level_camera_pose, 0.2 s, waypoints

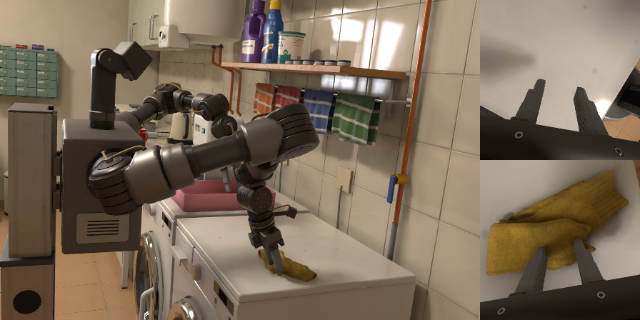R 141 506 1222, 37 92 16, 37 2 -93, 36. L 12 380 1544, 25 93 -28, -75 0 -66, 40. Base. Camera 1375, 2 18 98, 100 -8 0
R535626556537592516537502407036 L503595636525593472425500434040 B500500500

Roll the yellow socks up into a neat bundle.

R535627555537592516537501407036
